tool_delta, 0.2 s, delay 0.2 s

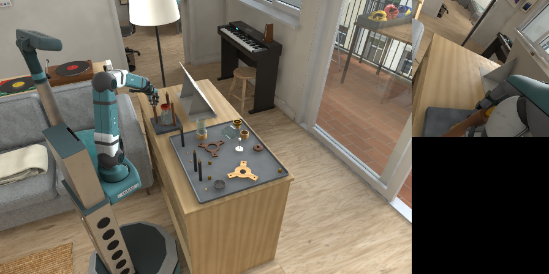R -352 915 1521, -1 100 4, 28 -4 96, 10, tips 15 31 124, 21 60 125, 4 53 125. Base. Camera 1094, -2 62 79, 100 4 0

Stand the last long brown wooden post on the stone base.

R500498502500500500490t502512497i499488495m500500500 B500500500
